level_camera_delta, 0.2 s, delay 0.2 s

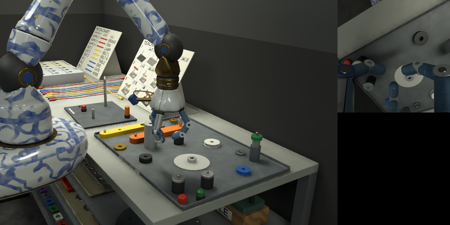R 2 391 919, -1 100 0, 40 0 92, 33, tips 0 -25 132, 21 12 132, -21 12 132. Base. Camera 499, 1 32 95, 100 -3 0

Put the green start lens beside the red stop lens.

R564508407499509499501t500500500i500499500m500500500
